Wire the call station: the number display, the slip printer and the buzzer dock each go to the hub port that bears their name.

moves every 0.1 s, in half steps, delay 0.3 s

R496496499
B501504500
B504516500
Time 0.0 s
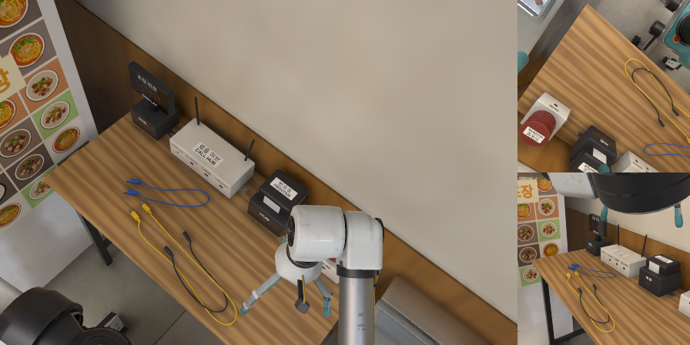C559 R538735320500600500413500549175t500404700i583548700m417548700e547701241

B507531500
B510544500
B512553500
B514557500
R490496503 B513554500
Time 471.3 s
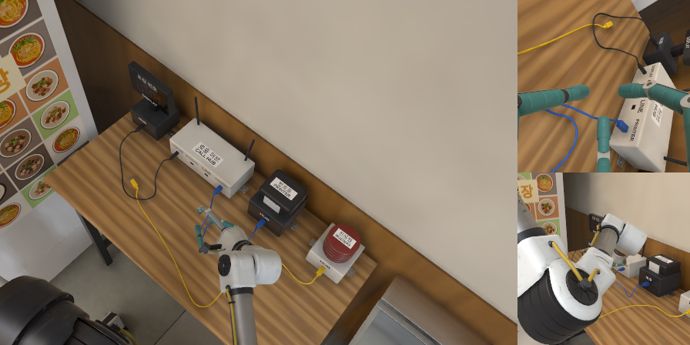C559 R492800385451559565551459576036t500476699i521513700m479512699e520753247

R496496499
hold
B501507500
B502519500
B503533500
B503545500
B504554499
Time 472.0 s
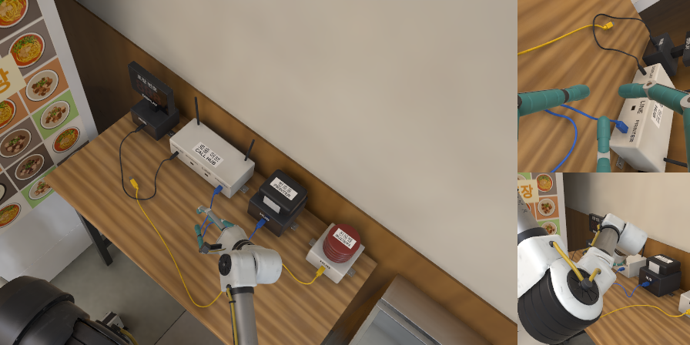C559 R492800385451558564550459576036t500476699i521513700m479512699e519753248

B505560499
B506563500
B506563500
B506560500
B505555500
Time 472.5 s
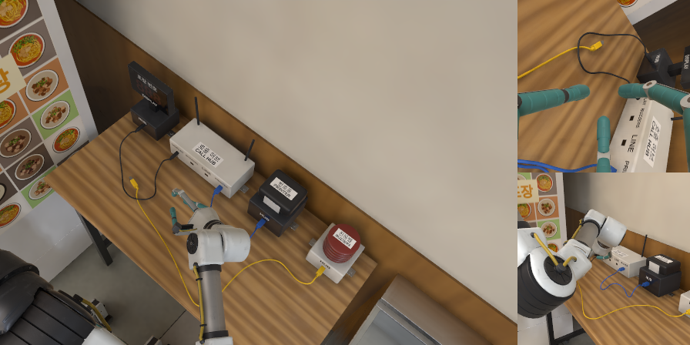C559 R468799402451559564550459576036t500476699i521513700m479512699e493753266

B504548500
B503538500
B502527500
B501514500
hold
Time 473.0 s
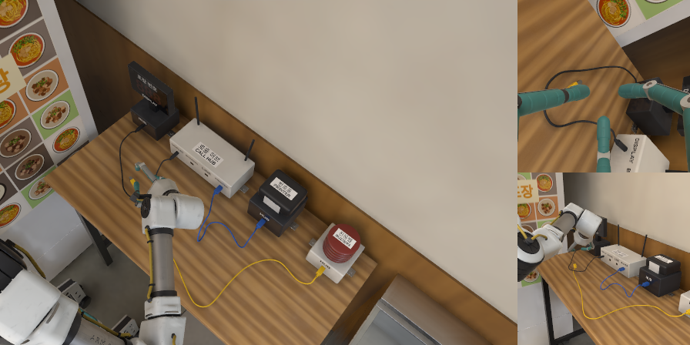C559 R445800418451559564550459576036t500476699i521513700m479512699e473753279

hold
hold
hold
hold
hold
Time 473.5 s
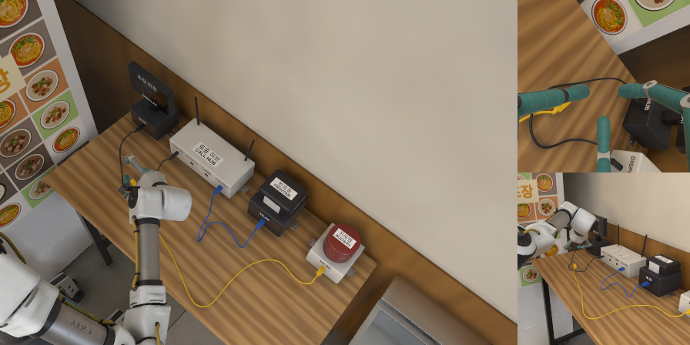C559 R440800421451559564550459576036t500476699i521513700m479512699e468752283

hold
hold
hold
hold
hold
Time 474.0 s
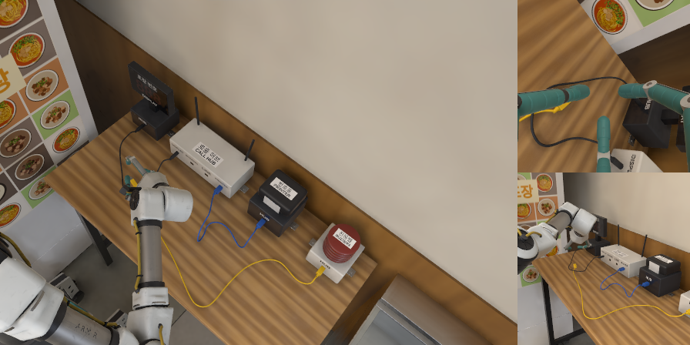C559 R440800421451559564550459576036t500476699i521513700m479512699e467753283

R496508499e510500497
R496526499e516512497
R498546499e520524498
R498560499e519534500
R498564499e517538499
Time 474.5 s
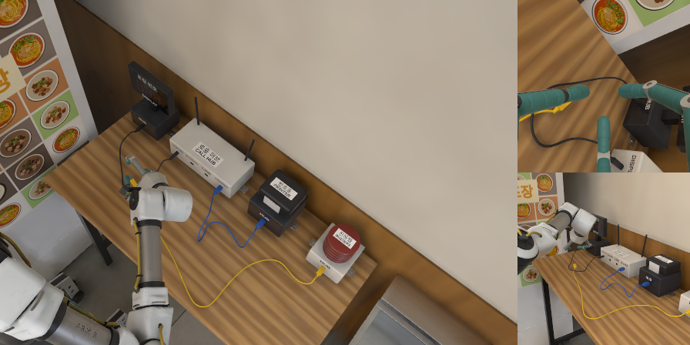C559 R440801421451559564550459576036t500476699i521513700m479512699e467753283

R496560499e515540499
R496552499e515538499
R498540499e518534498
Re518518498
hold
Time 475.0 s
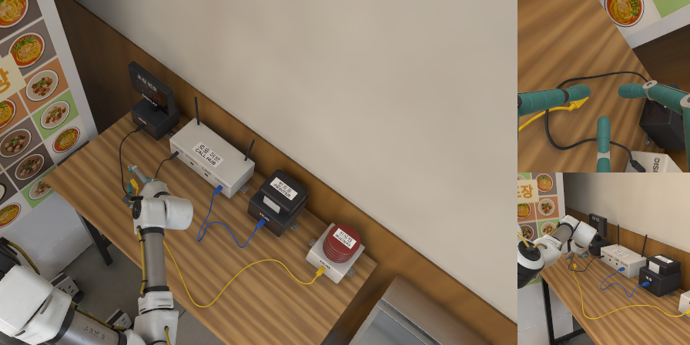C559 R440814421451559564550459576036t500476699i521513700m479512699e471761283

hold
R496498501
hold
hold
R492512510t500505500i495497500m504498500
R487526519500502500500t500505499i493496498m506497499
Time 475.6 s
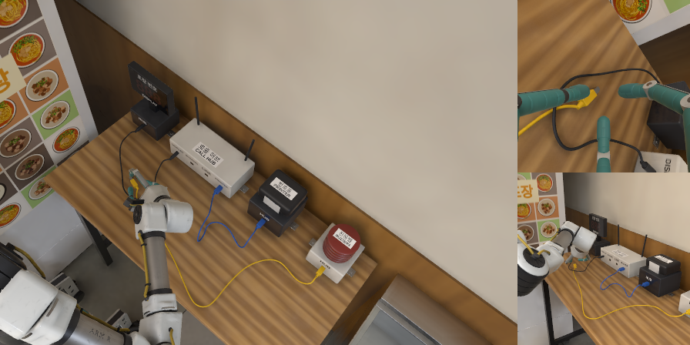C559 R440817421451559564550459576036t500476699i521513700m479512699e473764283

R483538526500504500500t500501500i498499500m501499500
R480542527t500502499i497498499m503498499
R484542522t500509498i489493497m510494497
R486538516500502500500t500502500i497498500m503499500
R492534510t500507498i491495497m509495497
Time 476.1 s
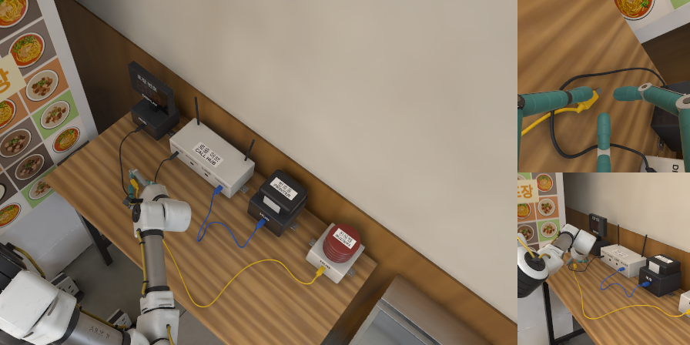C559 R438822425451559565552459575027t500479699i517510699m483510699e470769287

R494526504t500495502i507504502m494504502
R496516501
Rt500494502m491504503
hold
Rm499500500
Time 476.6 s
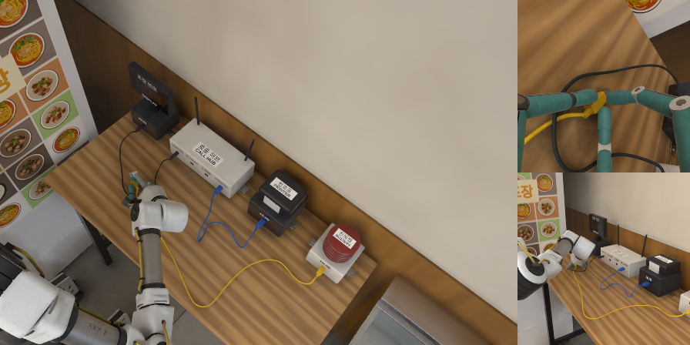C559 R437829428452558565552459575016t500484699i512507698m488508698e467772289

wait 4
R497500501
hold
hold
R496502499t500503500i498499500m502499500
Rt500503499i497498499m503498499
Rt500509497i489494496m511494496
Rt500514495i481489493m519489493
Rt500514495i482490493m518490493
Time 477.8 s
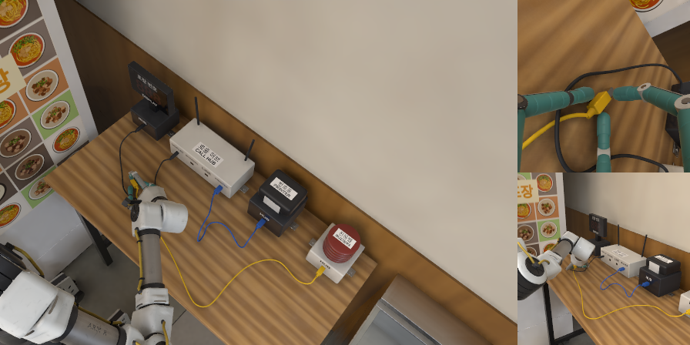C559 R436830427452558565552459575021t500483699i515508699m485509699e467772289

Rt500505499i497498500m506494498
Rt500502500i501500501m503496499
Rt500500501i504501502m500497500
Rt500505501i504503499m504495501
Rt500504501i504503498m503495501
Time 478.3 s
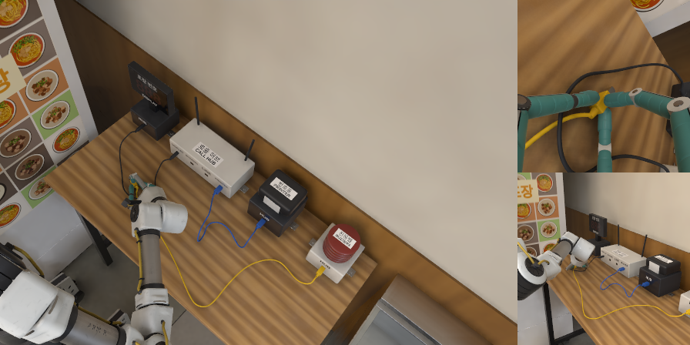C559 R436830427452558565552459575008t500487698i506504697m490507698e467773289

Rt500504501i504503499m503495501
Ri506504500m503494501
Ri507504500m503493500
Ri506504500m505491498
hold
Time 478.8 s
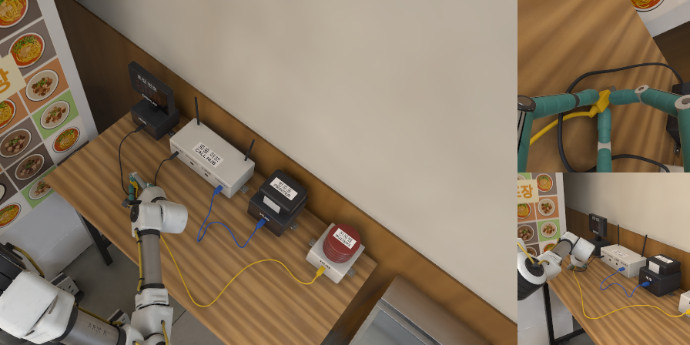C559 R436830427452558565552459575013t500487700i512507696m489507701e467773289

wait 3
R496494501
R497488503
R496478507
R499468510
R497460514
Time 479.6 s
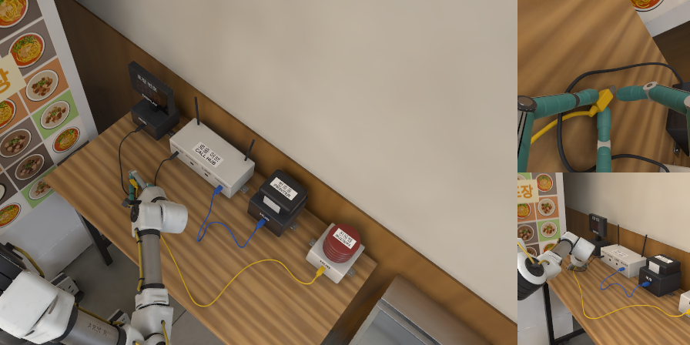C559 R436830428452559565552459575018t500487701i519512696m490506702e467772289

R498454518
R497456520
R496460518
R496474511
hold
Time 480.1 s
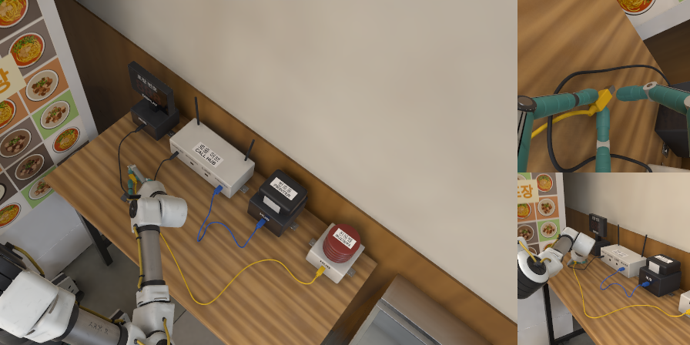C559 R436824430452559565552459575019t500486701i519512696m489505702e468772291

hold
hold
hold
R505492497498510512500
R513486494498520525500
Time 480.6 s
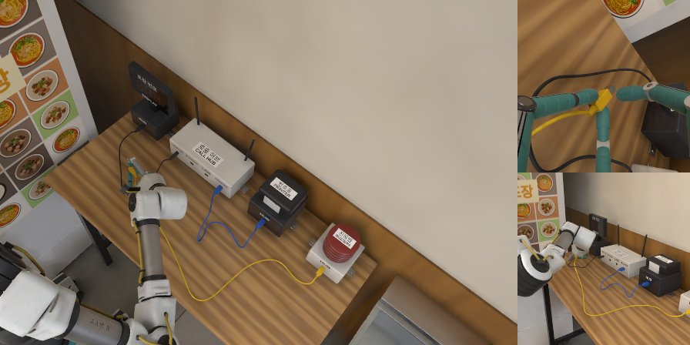C559 R436819432452559565552459575019t500486701i519512696m489505702e469771293

R520480490497526535500
R521478488498528537500
R523478489498530537500
R523482489498530537500
R525486489497530539500
R524488491497530539500
